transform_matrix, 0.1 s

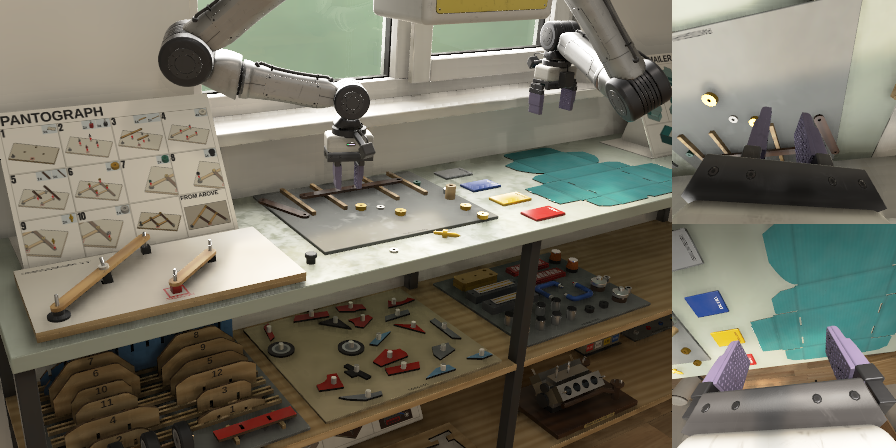R 165 -447 190, 0 0 -100, 0 -100 0, 94. L 107 179 105, 0 0 -100, 36 93 0, 31. Base. Camera -1130 929 600, 80 -47 -38, -50 -87 2
right matrix: 1.000 0.002 -0.003 0.165 0.002 -1.000 0.001 -0.447 -0.003 -0.001 -1.000 0.190; gripper: 0.094
left matrix: -0.935 0.356 -0.003 0.107 0.356 0.935 0.000 0.179 0.003 -0.001 -1.000 0.105; gripper: 0.031
base: 0.000 0.000 0.000

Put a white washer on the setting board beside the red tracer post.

right matrix: 1.000 0.002 -0.003 0.165 0.002 -1.000 0.001 -0.447 -0.003 -0.001 -1.000 0.189
left matrix: -0.808 0.590 -0.002 0.051 0.590 0.808 0.000 0.171 0.002 -0.001 -1.000 0.102
